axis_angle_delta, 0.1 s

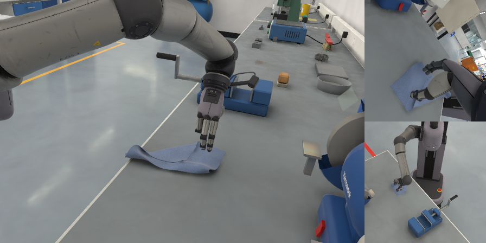R 520 -203 850, 0 1 -100, -69 -72 -1, 56, tips 12 5 105, 19 74 105, 5 74 105, -8 34 55. Camera 161 -702 1197, 44 78 -45, 89 -45 8

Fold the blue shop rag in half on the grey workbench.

position: 0.0 0.0 0.0; rotation: -0.01 -0.08 -1.00 0.6; gripper: 5.7; thumb: 0.0 0.0 0.0; index: 0.0 0.0 0.0; middle: 0.0 0.1 0.0; ring: 0.0 0.0 0.0
